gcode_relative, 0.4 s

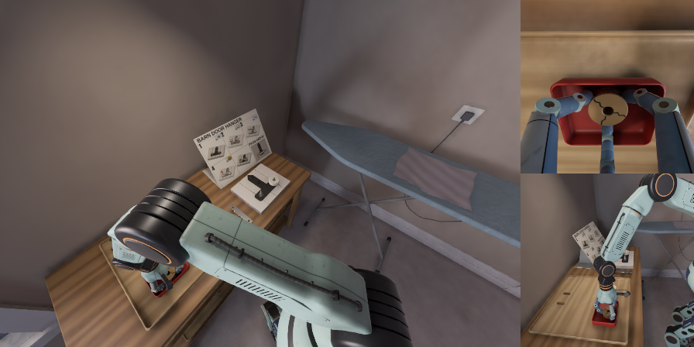R 329 438 24, 0 0 -100, 8 100 0, 50, tips 0 -32 146, 29 17 146, -28 17 146. Base. Camera 43 177 790, 60 -27 -75, -42 -91 0

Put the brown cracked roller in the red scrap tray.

G91 G1 X0.0 Y0.0 Z0.0 A0.0 B0.0 C0.0 S55.3
M100 (thumb) 0.0 -16.5 4.4
M100 (index) 18.6 10.1 5.8
M100 (middle) -18.3 10.2 5.2
